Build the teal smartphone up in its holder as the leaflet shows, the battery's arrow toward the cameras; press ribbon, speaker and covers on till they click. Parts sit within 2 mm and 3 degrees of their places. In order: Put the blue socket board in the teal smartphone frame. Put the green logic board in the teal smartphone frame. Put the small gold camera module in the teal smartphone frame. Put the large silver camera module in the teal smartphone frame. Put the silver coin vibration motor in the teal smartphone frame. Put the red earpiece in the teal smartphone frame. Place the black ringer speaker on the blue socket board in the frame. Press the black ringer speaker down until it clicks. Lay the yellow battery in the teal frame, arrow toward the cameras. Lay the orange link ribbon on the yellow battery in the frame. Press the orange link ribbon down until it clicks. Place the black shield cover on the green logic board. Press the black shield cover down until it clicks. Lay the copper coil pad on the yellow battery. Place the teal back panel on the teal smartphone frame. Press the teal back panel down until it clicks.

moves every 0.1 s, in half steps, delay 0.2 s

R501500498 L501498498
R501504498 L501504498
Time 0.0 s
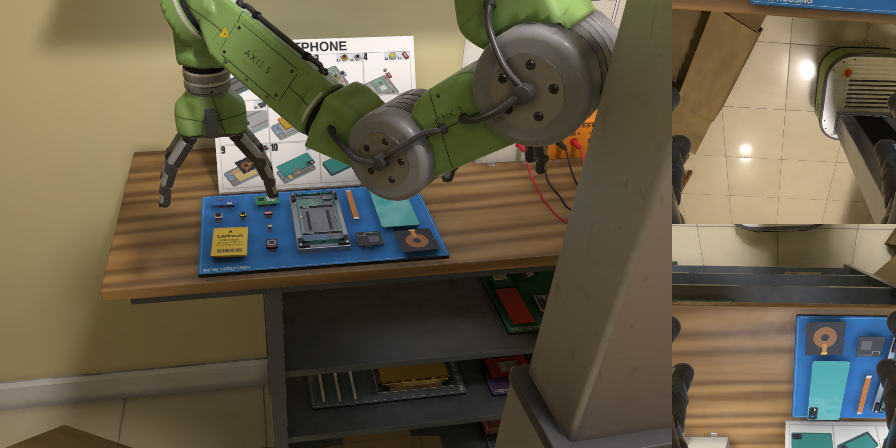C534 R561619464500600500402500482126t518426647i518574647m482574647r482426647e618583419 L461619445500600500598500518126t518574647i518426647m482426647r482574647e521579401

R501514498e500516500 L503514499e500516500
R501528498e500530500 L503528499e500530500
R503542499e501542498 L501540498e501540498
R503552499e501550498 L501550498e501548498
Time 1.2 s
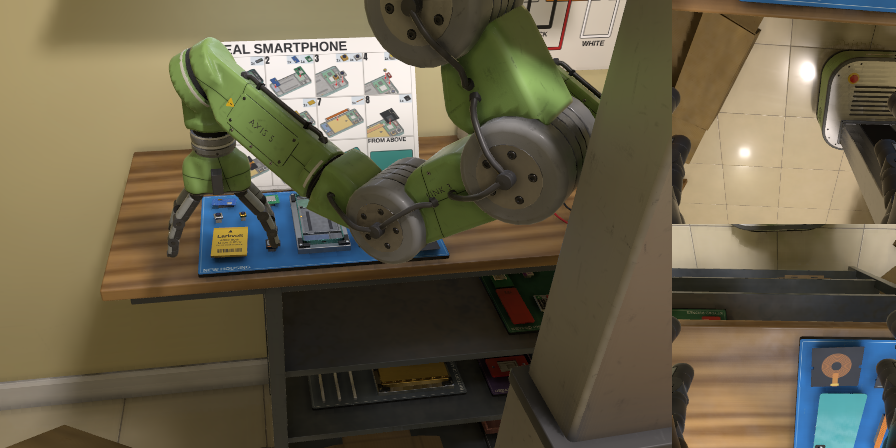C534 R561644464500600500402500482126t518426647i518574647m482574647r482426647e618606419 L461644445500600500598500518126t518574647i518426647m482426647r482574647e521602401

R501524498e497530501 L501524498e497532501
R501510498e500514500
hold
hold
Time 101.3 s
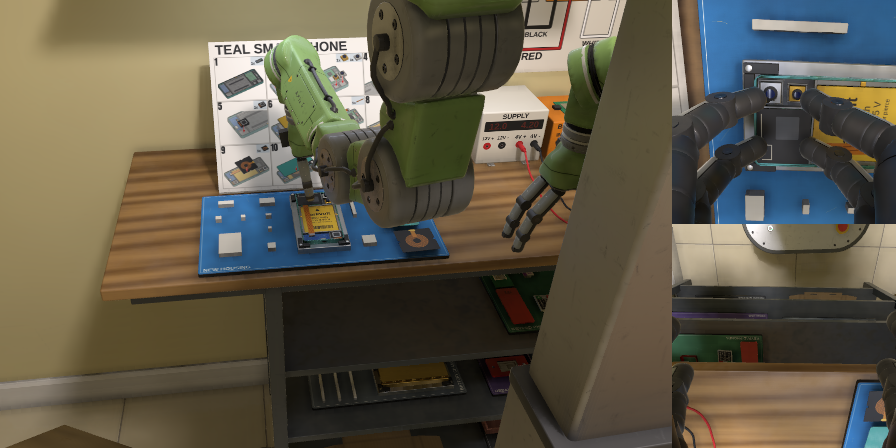C534 R587640448500600500402500482126t518426647i518574647m482574647r482426647e640605400 L494661514517599502515500401011t518514645i518487644m482487644r482513644e510608441

L499506497t500500501i500500501m500500501r500501501
L501508498t500496499i500506498m500506498r500494498
L503508499t500506503i500492504m500492504r500507504
L501504498
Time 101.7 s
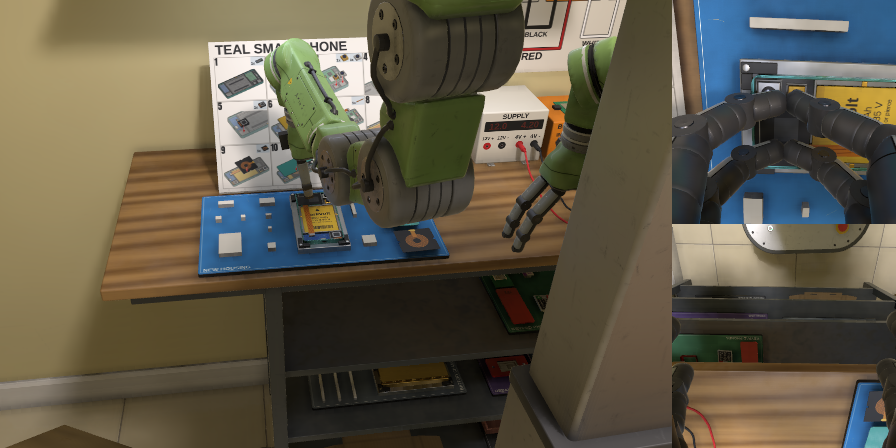C534 R587640448500600500402500482126t518426647i518574647m482574647r482426647e640605400 L494663514517599502515500401002t518510645i518492644m482491644r482509644e510608440

L501502498m500493504r500507504
Lm500493503r500507503
Lt500501500m500493503r500507503
Lm500492503r500507503
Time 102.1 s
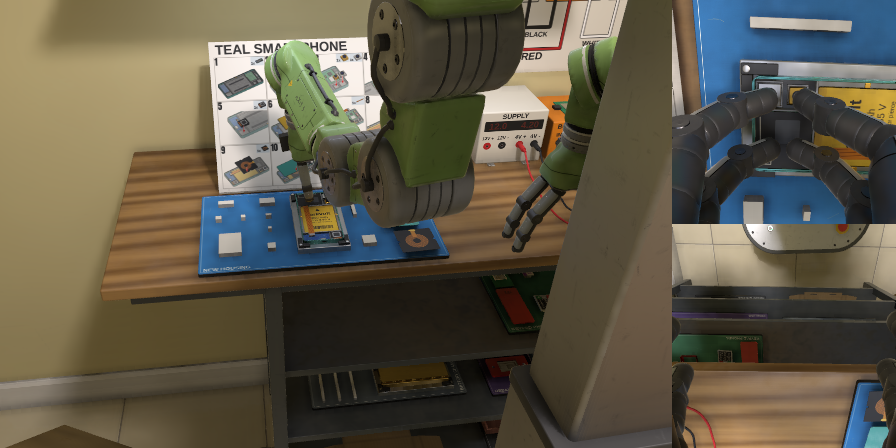C534 R587640448500600500402500482126t518426647i518574647m482574647r482426647e640605400 L494663514516599503515500401011t518514647i518487646m482489646r482511645e510608440

Lr500508503
L500502496t500503500i500497500m500489502r500511502
L500492496t500508500i500491500m500482502r500518502
L503480495t500513500i500486500m500476501r500524501
L515476490t500516500i500483500m500479499r500521499
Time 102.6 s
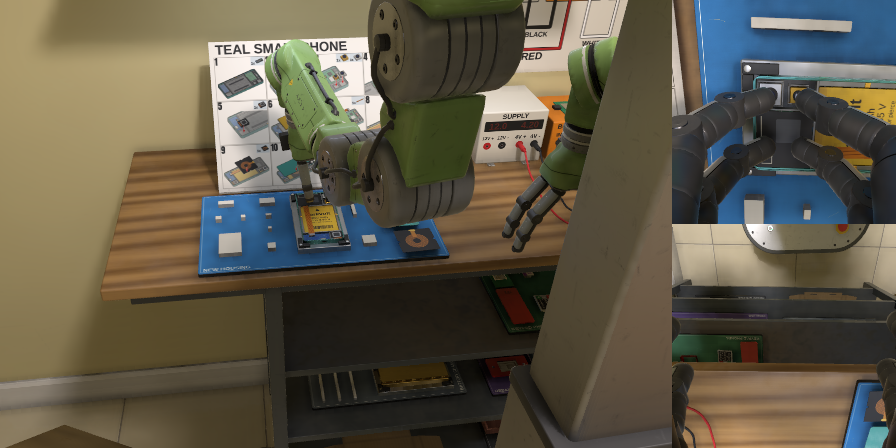C534 R587640448500600500402500482126t518426647i518574647m482574647r482426647e640605400 L494662514517599502515500401021t518519646i518482646m482477648r482523648e510608440

L532480479t500517500i500482500
L561484466501498498500m500495499r500505499
L583488451e539520448
L594494443498498499500e541520440
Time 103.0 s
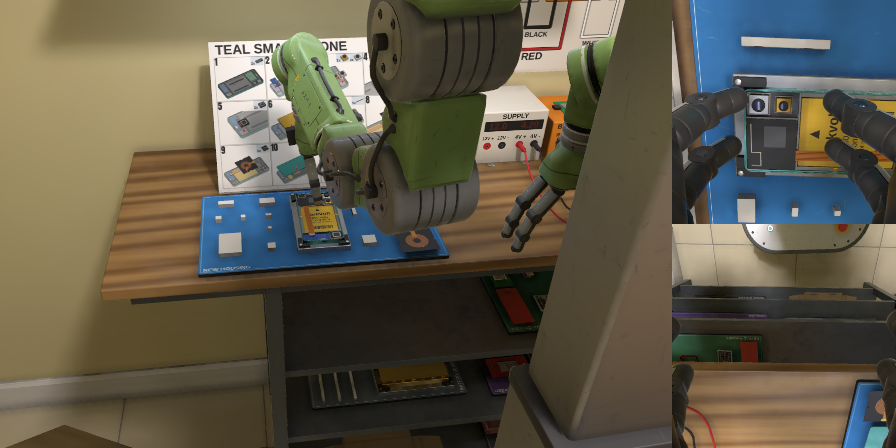C534 R587640448500600500402500482126t518426647i518574647m482574647r482426647e640605400 L501658510517599503516501401055t518536647i518465647m482461647r482539646e514608435

L597496442e539516439
L599500443498498499500
L599502443
L597504442498498499500
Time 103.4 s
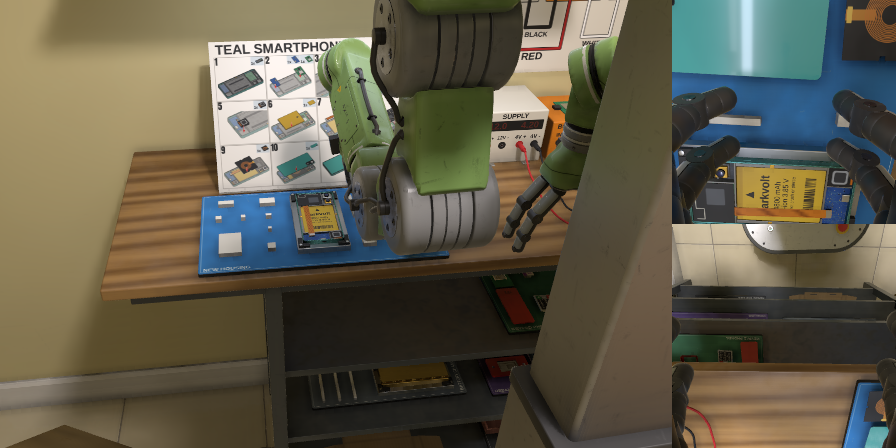C534 R587640448500600500402500482126t518426647i518574647m482574647r482426647e640605400 L522657498516599504518501402060t518538646i518462646m482461647r482539646e523613421

L591508446
L569512459499498497500
L544512475
L519508488
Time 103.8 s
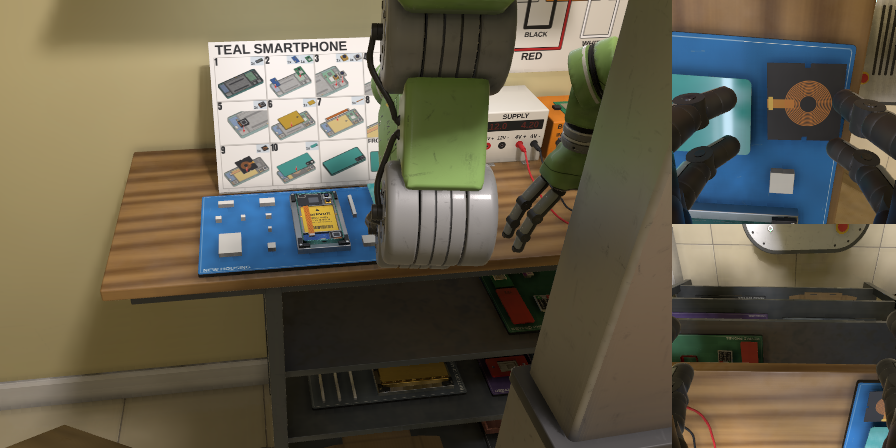C534 R587640448500600500402500482126t518426647i518574647m482574647r482426647e640605400 L541659487516599504519501402060t518538646i518462646m482461647r482539646e527614410

L506504497
hold
hold
L499498497
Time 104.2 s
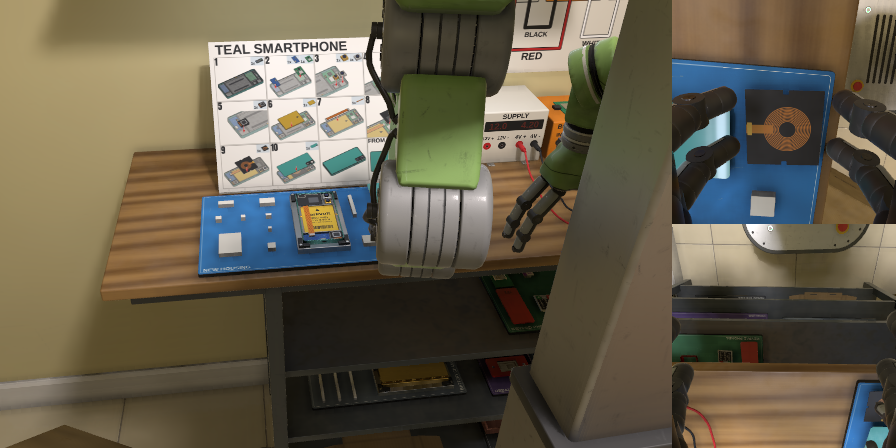C534 R587640448500600500402500482126t518426647i518574647m482574647r482426647e640605400 L544660486517598504519500402060t518538646i518462646m482461647r482539646e527614408

hold
L499502497
L498512499
L498520499
L501524498
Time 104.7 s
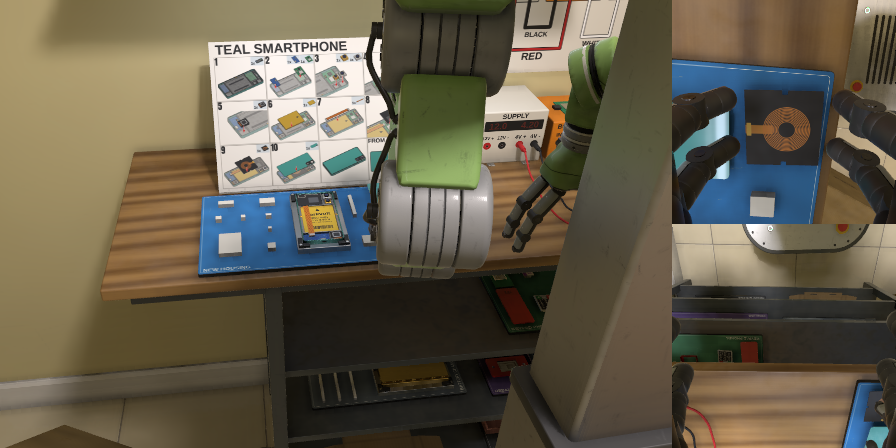C534 R587640448500600500402500482126t518426647i518574647m482574647r482426647e640605400 L544660485517598503519500402060t518538646i518462646m482461647r482539646e527615408

L501522498
L501514498
L500506500
hold
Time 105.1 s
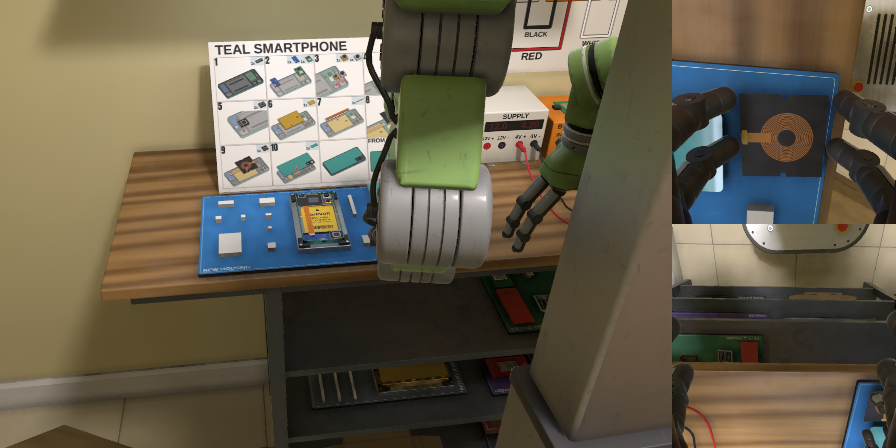C534 R587640448500600500402500482126t518426647i518574647m482574647r482426647e640605400 L544665485517598503519500402060t518538646i518462646m482461647r482539646e527616408

hold
hold
Lt500495500i500505500m500505500r500495500
hold
Lt500495500i500505500m500505500r500495500
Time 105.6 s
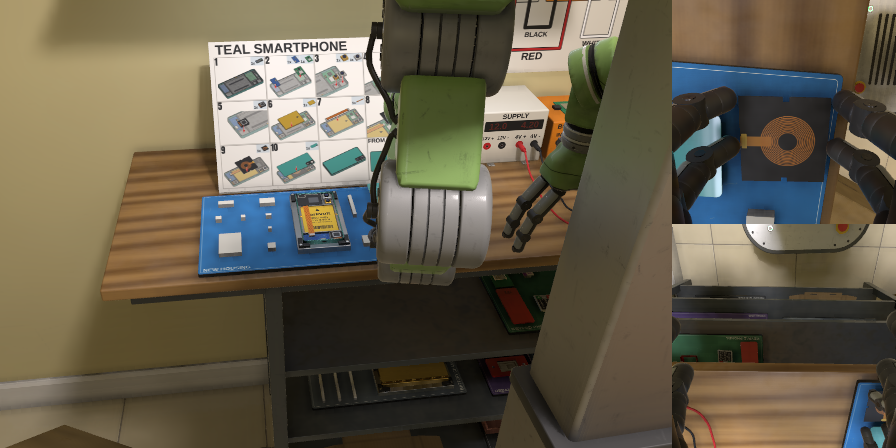C534 R587640448500600500402500482126t518426647i518574647m482574647r482426647e640605400 L544666486517598503519500402059t518537647i518462646m482462647r482538647e527616408

Lt500495500i500505500m500505500r500495500
Lt500498500i500503500m500503500r500497500
L499500497t500495499i500508499m500508499r500492499
Lt500494499i500509498m500510498r500491498
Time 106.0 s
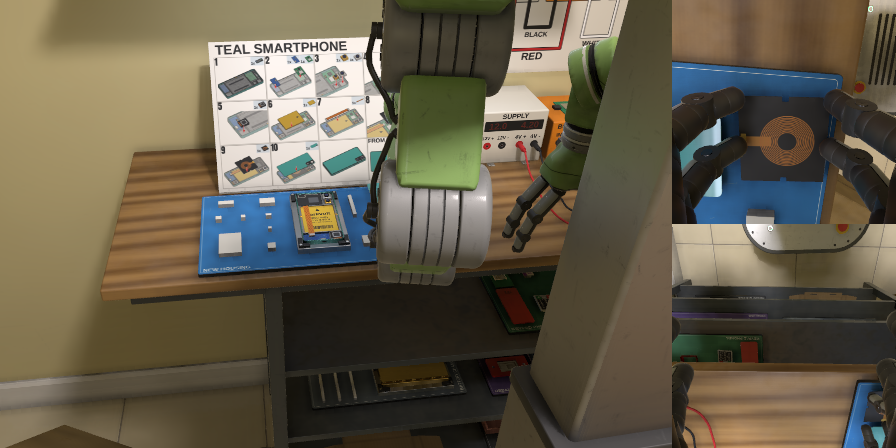C534 R587640448500600500402500482126t518426647i518574647m482574647r482426647e640605400 L544666486517598503519500402046t518531647i518469647m482467647r482533647e527616408

hold
Lt500502501i500497501m500503500r500497500
Lm500504500
L500498500r500496500
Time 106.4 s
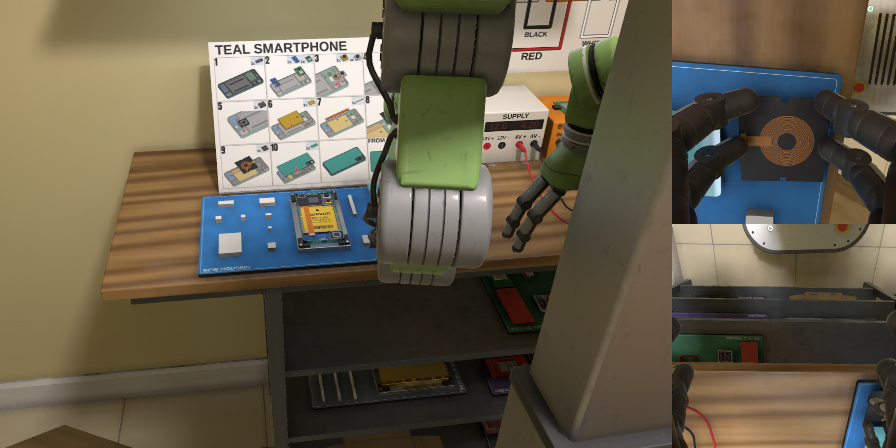C534 R587640448500600500402500482126t518426647i518574647m482574647r482426647e640605400 L543666485517598503519500402035t518526646i518476645m482467647r482533647e527616408

L500496500m500505500
L500492500r500495500
L499486497m500506499r500494499
L499482497m500506499
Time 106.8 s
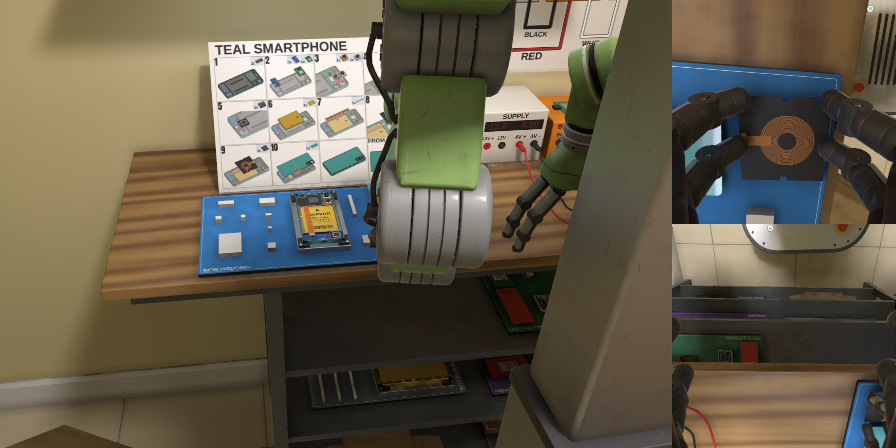C534 R587640448500600500402500482126t518426647i518574647m482574647r482426647e640605400 L543665486517598503519500402043t518530647i518471647m482467647r482533647e527616408

L500478500m500507499r500493499
L501478498
L501480498m500508498r500492499
L501486498r500492498
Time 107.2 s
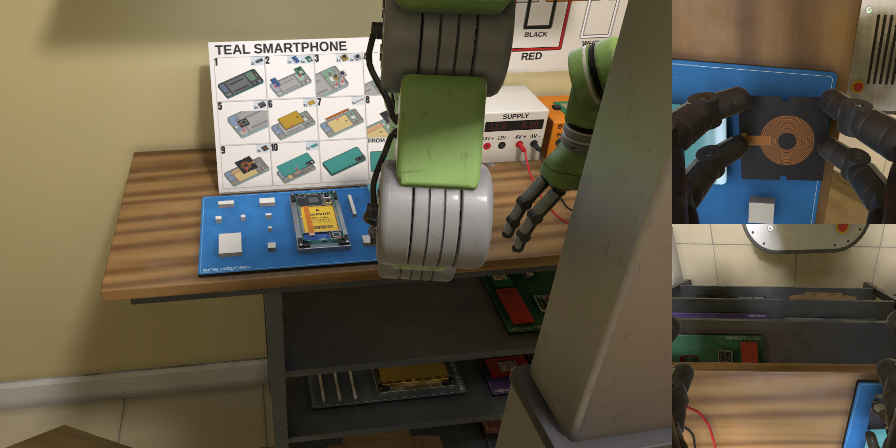C534 R587640448500600500402500482126t518426647i518574647m482574647r482426647e640605400 L543661485517598504519500402043t518530647i518471647m482467647r482533647e527614408

L500492500m500509498r500491498
Lm500509498
Lm500510498r500490498
hold
L490498501m500511497r500489497e500504504
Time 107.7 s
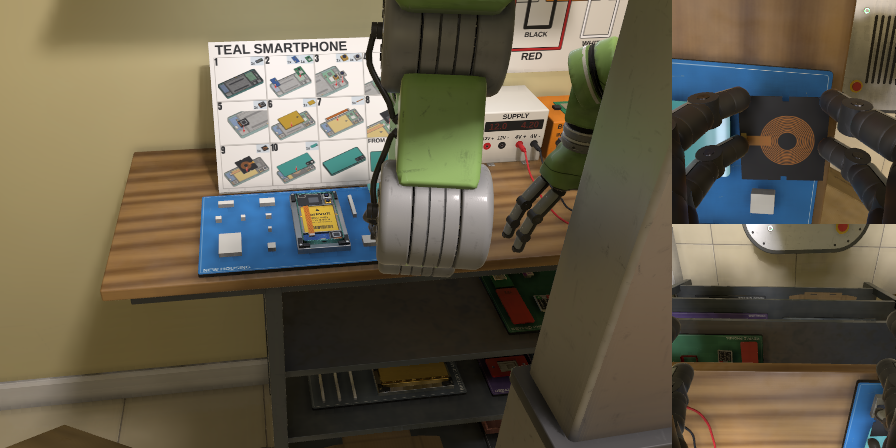C534 R587640448500600500402500482126t518426647i518574647m482574647r482426647e640605400 L544659486517598503519500402043t518530647i518471647m482467647r482533647e527614408

L473496508e497504510
L446494518500502500500m500512497r500488497e494500519
L418494527499504502500r500487497e487496532
L398496534m500513497e481494542
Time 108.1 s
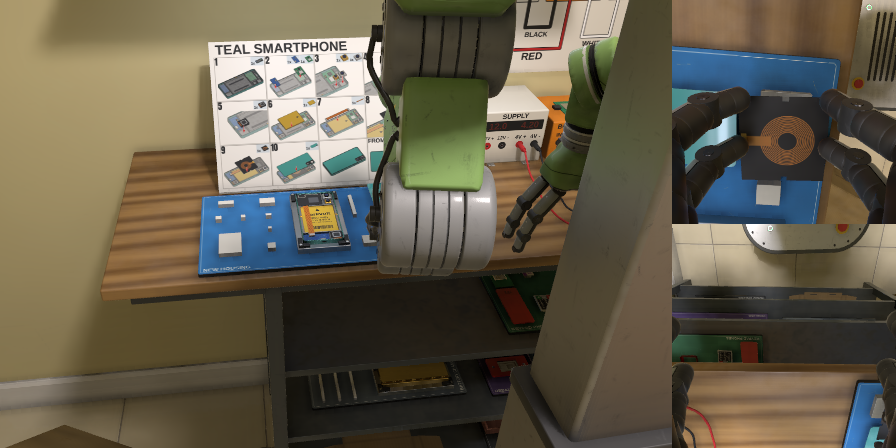C534 R587640448500600500402500482126t518426647i518574647m482574647r482426647e640605400 L535658488517598503518500402043t518530647i518471647m482467647r482533647e526614411

L390500536501504503500r500486497e473496547
Re500498500 L390502536m500514497e470496549
L392504536501504503500r500485497e464494551
L408508528m500515497e466494543
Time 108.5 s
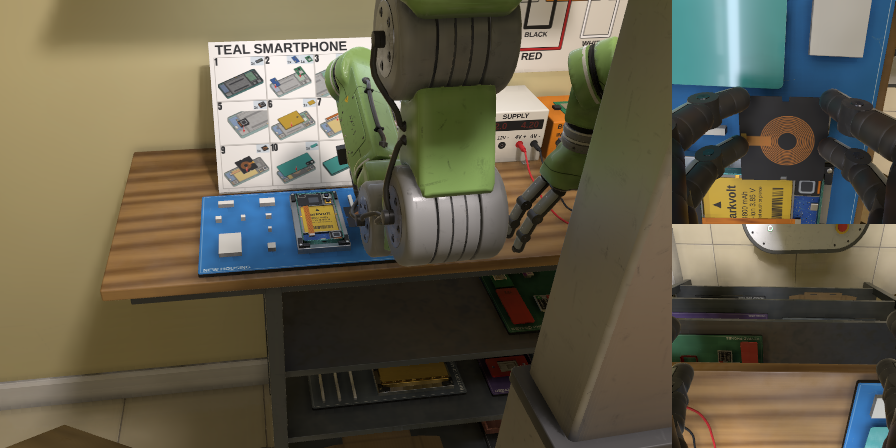C534 R587640448500600500402500482126t518426647i518574647m482574647r482426647e640605400 L514658496517599502516500401043t518530647i518471647m482467647r482533647e521613421

L436512519501502503500r500484496e477502528
R501498498 L465508510m500516496
L487502502r500483496
L500500500m500517496
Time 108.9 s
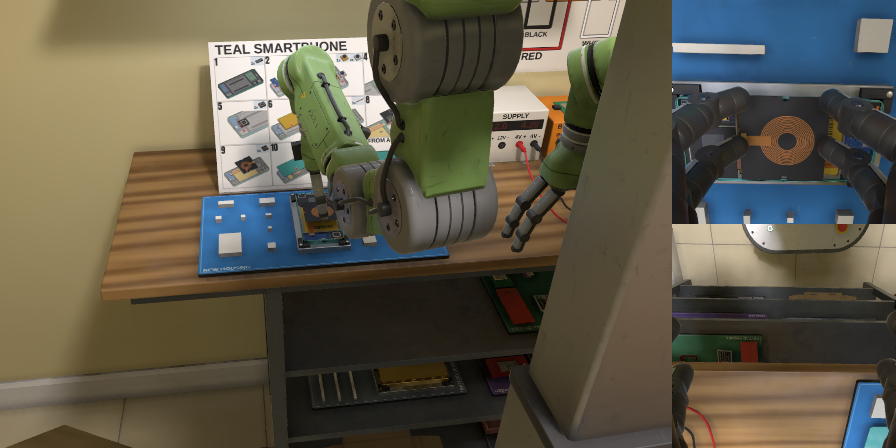C534 R587640449500600500402500482126t518426647i518574647m482574647r482426647e640605400 L499661500517599502514499401043t518530647i518471647m482467647r482533647e515612428

Lr500482496
Lm500518496
Lr500481496
Lm500519495r500481495
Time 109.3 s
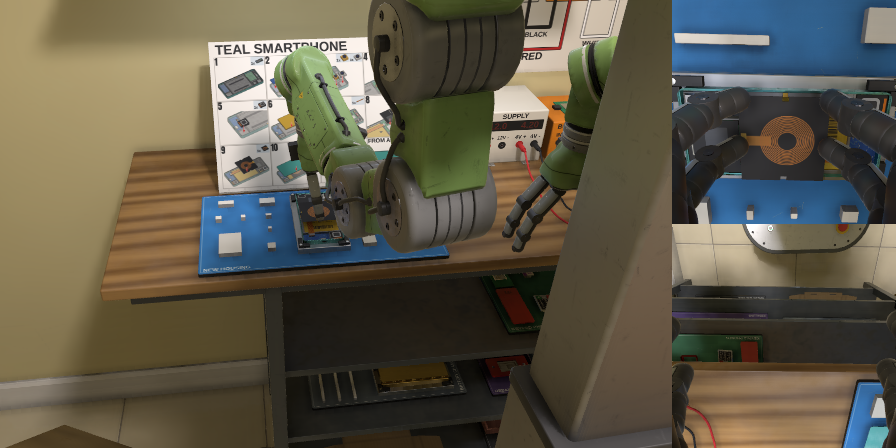C534 R587640449500600500402500482126t518426647i518574647m482574647r482426647e640605400 L499661501516599502514500401043t518530647i518471647m482467647r482533647e515613428

L501500498r500480495
L501506498m500520495
L501508498r500479495
L501506498m500521495
L501504498r500478494
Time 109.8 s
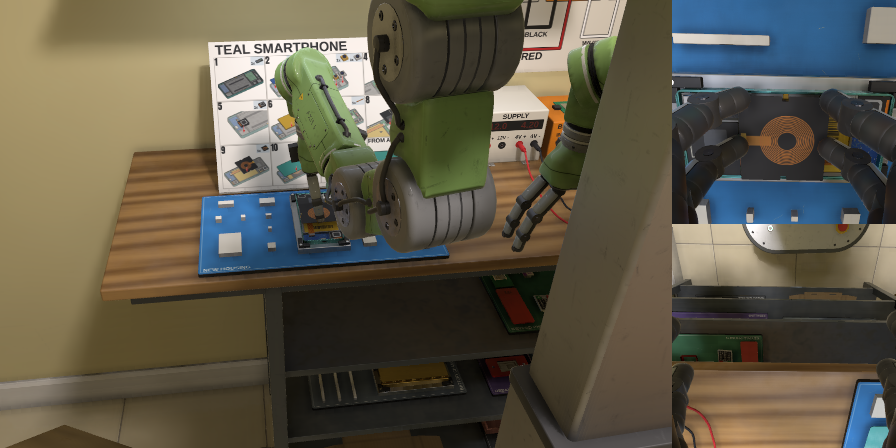C534 R587640448500600500402500482126t518426647i518574647m482574647r482426647e640605400 L499662501516599502514500401043t518530647i518471647m482467647r482533647e515613428

Lm500522494
hold
Lm500523494r500477494
Lr500477493
Lr500476493
Lm500524493
Lt500505500i500495500m500520494r500480494
Lt500510500i500489500m500514496r500486495
Lt500512500i500487500m500509497r500490496
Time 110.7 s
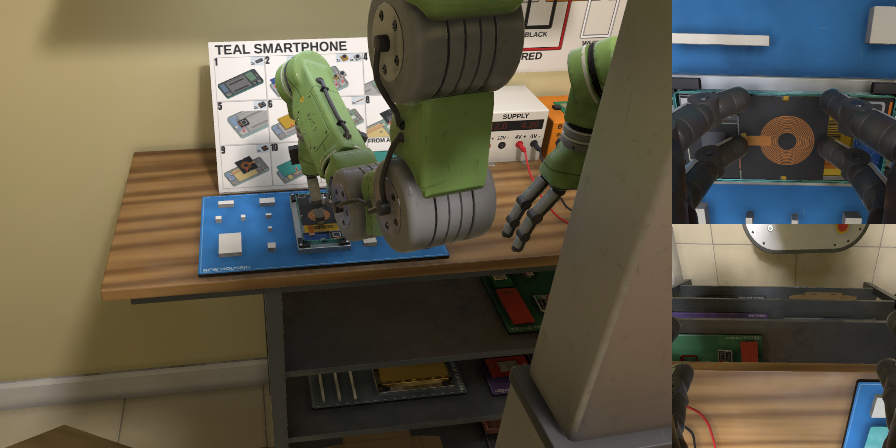C534 R587640449500600500402500482126t518426647i518574647m482574647r482426647e640605400 L499663501516599502514500401044t518530647i518470647m482467647r482533647e515613428

Lm500507497r500492497
Lm500505498r500494498
Lm500504499r500496499
Lm500502499r500498499
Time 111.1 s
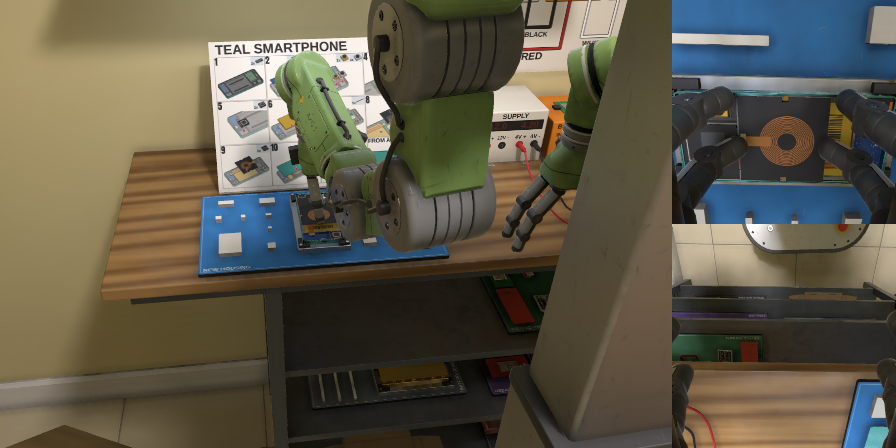C534 R587640449500600500402500482126t518426647i518574647m482574647r482426647e640605400 L499663501516599502514500401069t518542647i518457647m482466646r482533645e515613428

Lm500501500r500500499
Lm500499500r500502500
Lm500497500r500504501
Lm500493501r500507502
Lm500492501r500508501
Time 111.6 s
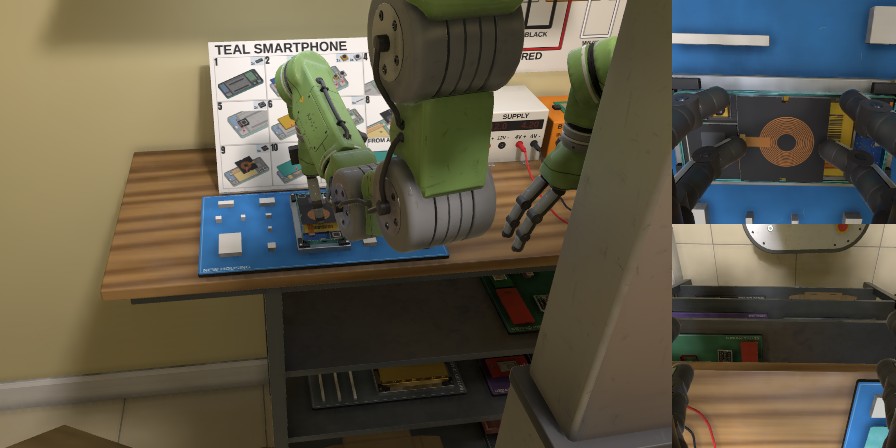C534 R587640449500600500402500482126t518426647i518574647m482574647r482426647e640605400 L499663501516599502514500401069t518543647i518457647m482466646r482534645e515613428

Lm500493501
Lr500504500
L501498498m500496500
L501496498
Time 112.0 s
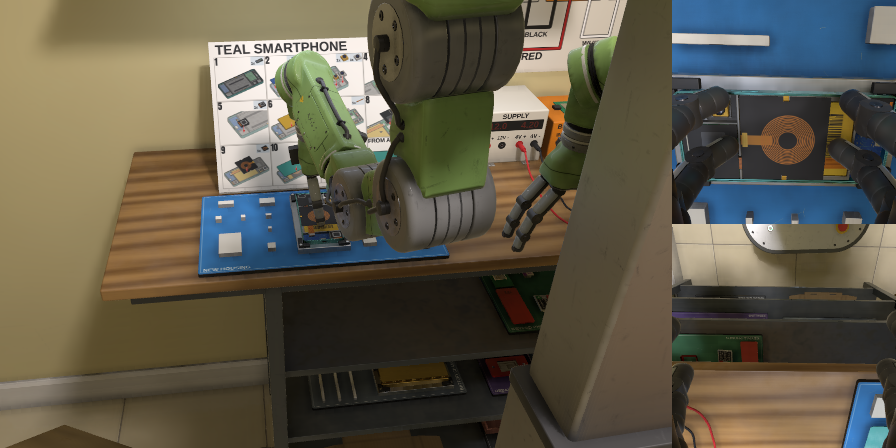C534 R587640448500600500402500482126t518426647i518574647m482574647r482426647e640605400 L499663501516599502514500401069t518543647i518457647m482459647r482542646e515613428

L501494498
L501492498m500501500
L501492498m500501500
hold
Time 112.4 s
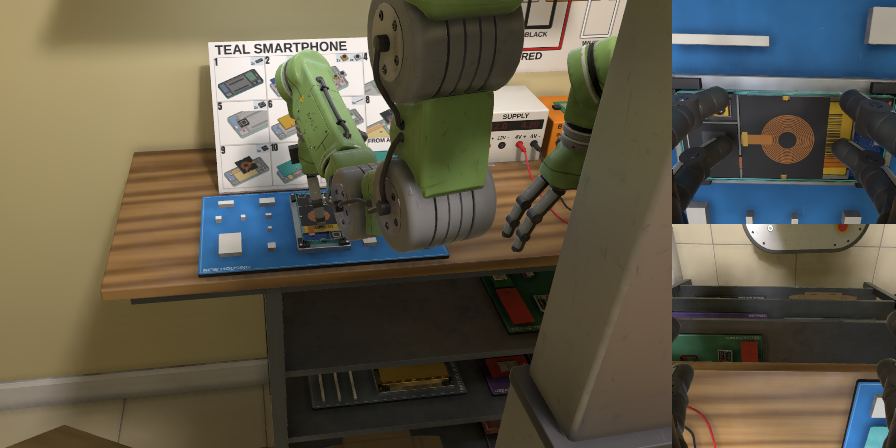C534 R587640449500600500402500482126t518426647i518574647m482574647r482426647e640605400 L499662501516599502514500401069t518543647i518457647m482456647r482543647e515613428

hold
hold
L500490500t500499500i500502500m500502500r500498500
L501484498500498500500t500493499i500509499m500510499r500490499
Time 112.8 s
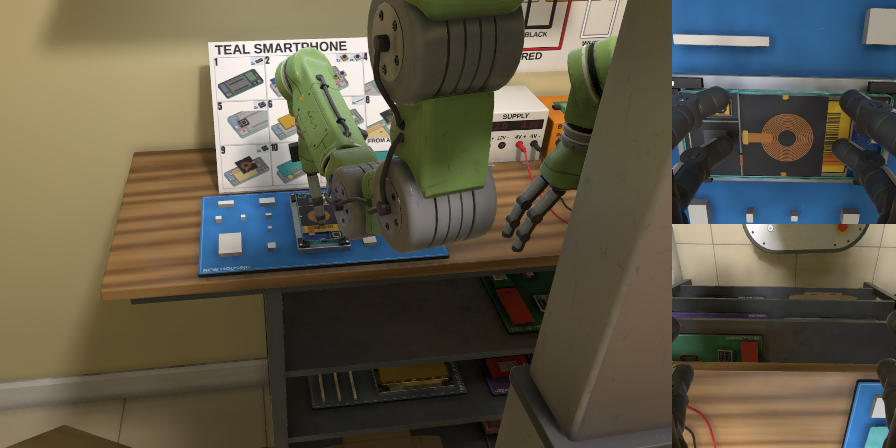C534 R587640449500600500402500482126t518426647i518574647m482574647r482426647e640605400 L499661501516599502514500401069t518543647i518457647m482457647r482543647e515613428

L508482502500490500500t500498500i500502500m500502500r500499500
L520484509500476500500r500501500
L536488518500456500500
L547490527500438500500
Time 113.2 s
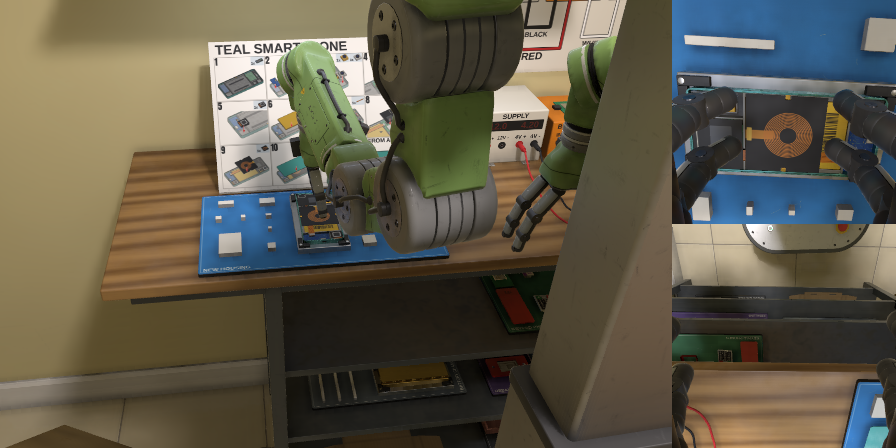C534 R587640448500600500402500482126t518426647i518574647m482574647r482426647e640605400 L502658503515599504527500404064t518540647i518460647m482460646r482540646e516611428

L552494530500430500500t500501500
L552496530503428499500
L551498527503426499500
L550498526503426499500e520502502
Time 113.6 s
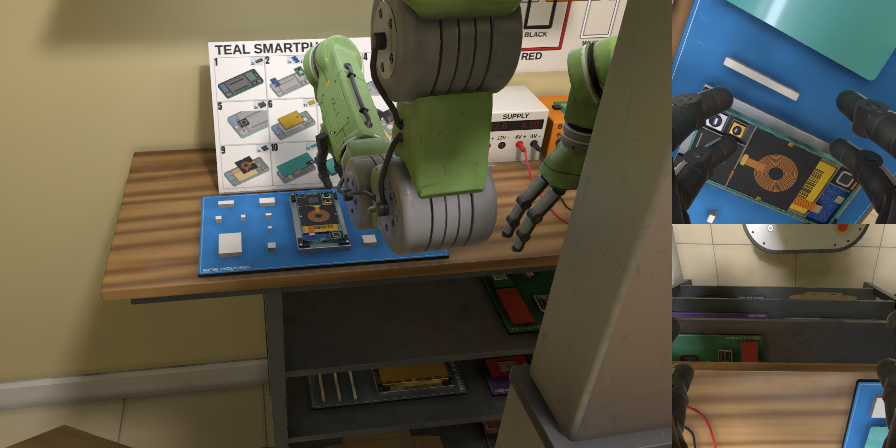C534 R587640449500600500402500482126t518426647i518574647m482574647r482426647e640605400 L512657509512599510567500426065t518541647i518460647m482460647r482541646e520610428

L550500526503428499500e519502506
L550502526503428499500e520496509
L548504525501428498500e521492512
L545506521501432498500e522492515
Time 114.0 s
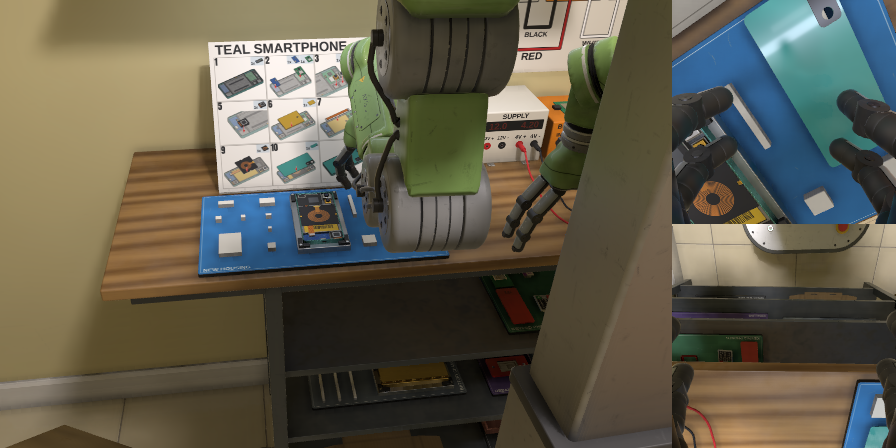C534 R587640448500600500402500482126t518426647i518574647m482574647r482426647e640605400 L522657515504599516596500472065t518541647i518460647m482459647r482541646e524609429

L535508515502448501500e516496512
L523512508502466501500e512500507
L511506501502484501500e505500503
L503500499e500500500
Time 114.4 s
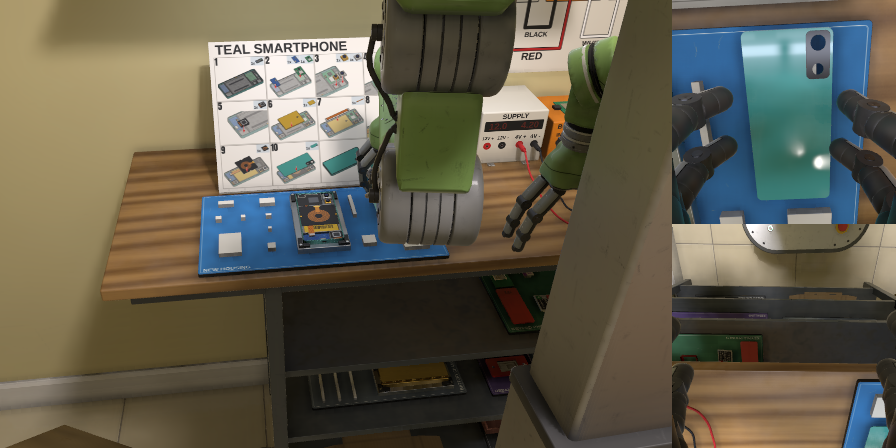C534 R587640449500600500402500482126t518426647i518574647m482574647r482426647e640605400 L530660519497599517599500514065t518541647i518460647m482459647r482541646e528608432

L499500497501500498500e500502500
L499500497
hold
hold
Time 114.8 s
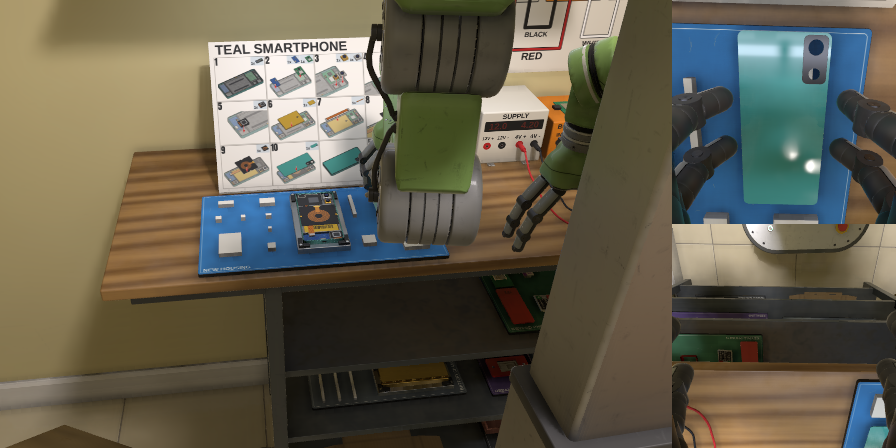C534 R587640448500600500402500482126t518426647i518574647m482574647r482426647e640605400 L530660519498599517599500514065t518541647i518460647m482459647r482541646e528608432

L498510499
L498520499
L498522499
L499520497
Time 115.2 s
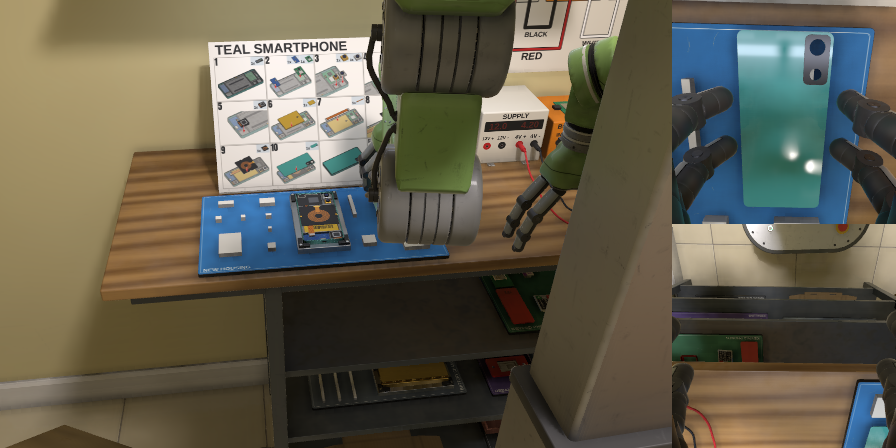C534 R587640448500600500402500482126t518426647i518574647m482574647r482426647e640605400 L530663519498599517599500514065t518541647i518460647m482459647r482541646e528609432

L501514498
L501508498
hold
hold
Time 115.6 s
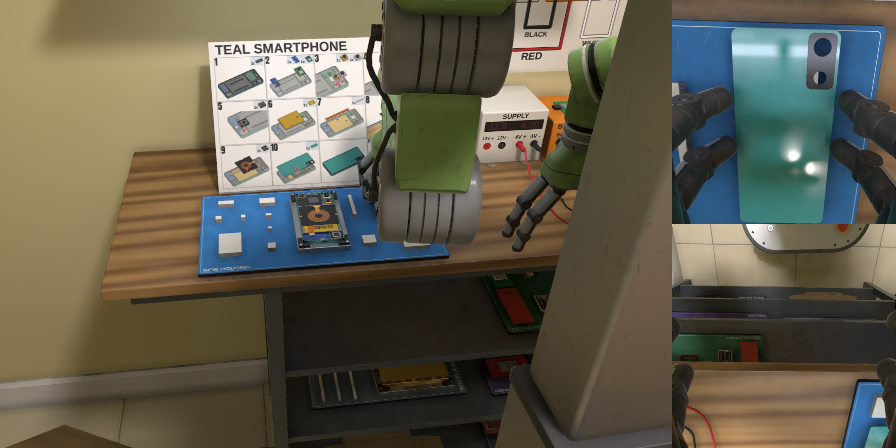C534 R587640449500600500402500482126t518426647i518574647m482574647r482426647e640605400 L530666519498599517599500514065t518541647i518460647m482459647r482541646e528610432

hold
Lt500495500i500505500m500505500r500495500
hold
Lt500495500i500505500m500505500r500495500
Lt500495500i500505500m500505500r500495500
Lt500499500i500502500m500502500r500498500
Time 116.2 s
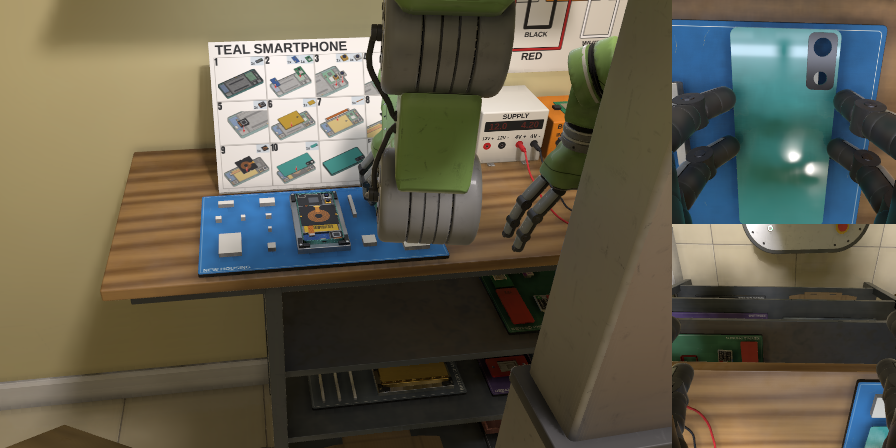C534 R587640449500600500402500482126t518426647i518574647m482574647r482426647e640605400 L530666519498599517599500514058t518537647i518463647m482463647r482537646e528610432

Lt500495499i500507499m500507499r500493499
Lt500495499i500508499m500509499r500491499
Lt500495499
Li500504499
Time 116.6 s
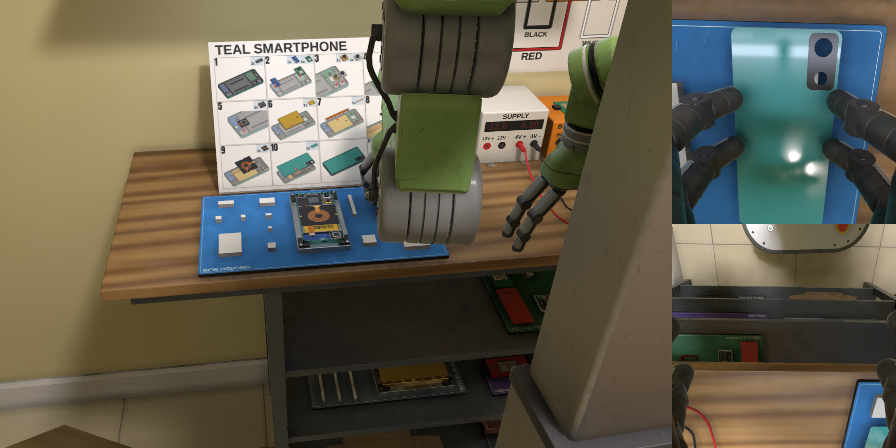C534 R587640448500600500402500482126t518426647i518574647m482574647r482426647e640605400 L530666519498599517599500514048t518533646i518468646m482465647r482535646e528610432

Lt500502501i500496501m500504500r500496500
Lr500495500
Lm500505500
L499498497r500494499
